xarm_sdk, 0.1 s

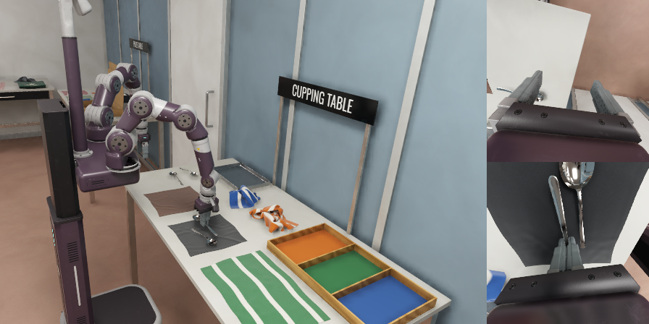R 364 -299 48, -2 14 -99, -99 -11 0, 5. L 329 425 132, 0 0 -100, 0 100 0, 94. Base. Camera -288 -1559 885, 52 78 -36, 84 -53 6
right.set_servo_cartesian([363.6, -299.1, 47.9, 180.0, 8.3, -83.6])
right.set_gripper_position(49)
left.set_servo_cartesian([328.6, 425.4, 131.9, -179.9, -0.1, 180.0])
left.set_gripper_position(850)
base.move(0.0, 0.0, 0.0)

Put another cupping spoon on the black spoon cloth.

right.set_servo_cartesian([364.1, -298.8, 45.3, 179.9, 8.3, -83.6])
right.set_gripper_position(0)
left.set_servo_cartesian([328.8, 425.3, 131.9, -179.9, -0.1, 180.0])
